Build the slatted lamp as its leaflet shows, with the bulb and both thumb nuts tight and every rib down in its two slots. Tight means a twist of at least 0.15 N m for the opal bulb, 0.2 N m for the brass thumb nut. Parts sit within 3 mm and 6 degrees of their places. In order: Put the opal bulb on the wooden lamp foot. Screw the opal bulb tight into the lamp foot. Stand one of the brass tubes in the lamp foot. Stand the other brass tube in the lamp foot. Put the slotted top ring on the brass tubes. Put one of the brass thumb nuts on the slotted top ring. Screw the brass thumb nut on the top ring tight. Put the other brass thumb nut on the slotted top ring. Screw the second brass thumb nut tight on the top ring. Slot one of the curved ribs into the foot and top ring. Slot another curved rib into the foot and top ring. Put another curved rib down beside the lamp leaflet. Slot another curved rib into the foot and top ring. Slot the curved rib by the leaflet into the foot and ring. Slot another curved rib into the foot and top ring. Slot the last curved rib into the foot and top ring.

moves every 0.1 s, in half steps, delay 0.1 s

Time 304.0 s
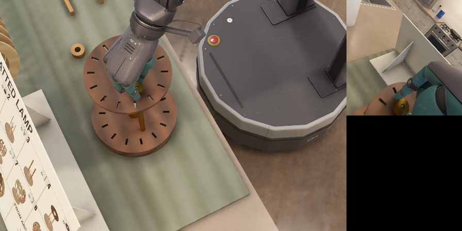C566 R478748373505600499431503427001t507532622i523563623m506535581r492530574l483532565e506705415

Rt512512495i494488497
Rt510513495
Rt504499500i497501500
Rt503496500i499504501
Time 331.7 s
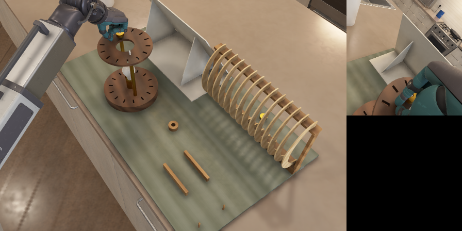C553 R449688472495600500557502582000t511537621i523558622m506535581r492530574l483532565e427645426

Rt493494500i504505500
Rt494499500i505500500
Rt494503500i505497500
Rt495504500i504496499
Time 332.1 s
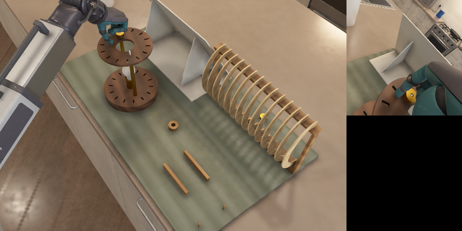C553 R449688472495600500557503582005t502530622i529566623m506535582r492530574l483532565e427645426

Rt500506500i500494499
Rt506510499i495490498
Rt510513498i492487497
Rt512510499i494491498
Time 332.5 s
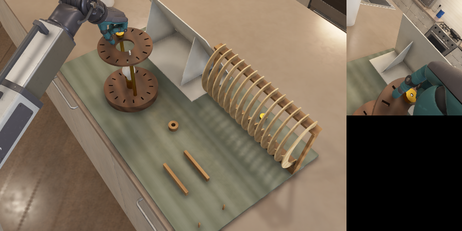C553 R449688472495600500557503582000t501536622i529557622m506535582r492530574l483532565e427645426

Rt509507499
Rt507505499
hold
Ri499501500
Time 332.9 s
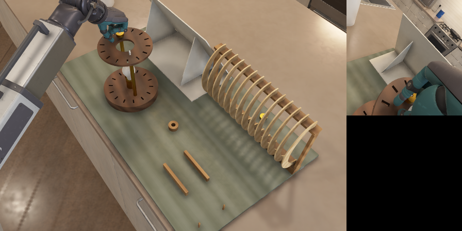C553 R449688472495600500557503582000t509540621i524550620m507536581r492530574l483532565e427645426

Rt504504499
hold
Rt504503498i499501500
hold
Rt500505498i500499500
Rt495498500i502505501
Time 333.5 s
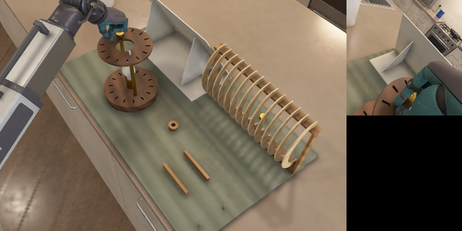C553 R449688472495600500557503582000t513541620i523552620m506535581r492530574l483532565e427645426

Rt491491501i505512502
Rt490489501i505514502
Rt495490501i501511501
Rt503492501i495508500
